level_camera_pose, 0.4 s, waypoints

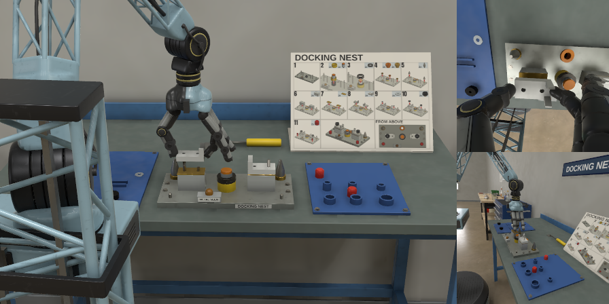R -104 634 1472, -1 100 0, 100 1 -5, 63, tips 0 -44 175, 30 102 174, 0 42 178, -30 97 176. Base. Camera 750, 0 40 92, 100 1 0
R474658618499600500600501495063t500500500i500500500m500500500r500500500 B500500500

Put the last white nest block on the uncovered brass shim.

R474661618499600500600501495049t500519496i500506495m500472493
